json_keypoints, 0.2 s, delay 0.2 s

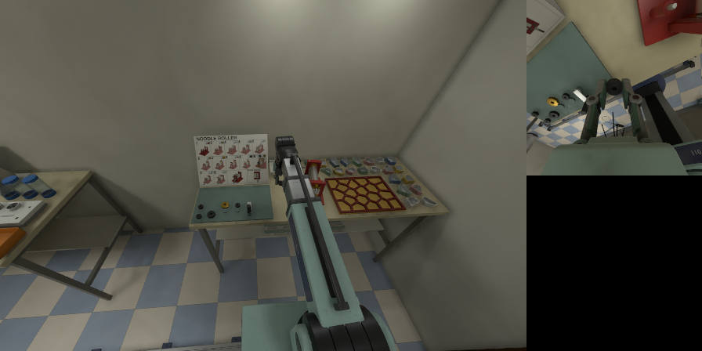R 643 38 152, 0 0 -100, -49 -87 0, 25. Base. Camera 37 165 791, 72 -5 -69, -6 -100 0
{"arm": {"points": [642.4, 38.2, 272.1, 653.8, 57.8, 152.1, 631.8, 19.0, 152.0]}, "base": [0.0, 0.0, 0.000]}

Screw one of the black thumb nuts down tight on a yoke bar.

{"arm": {"points": [639.8, -53.6, 310.0, 648.6, -38.5, 190.0, 631.2, -69.0, 190.0]}}
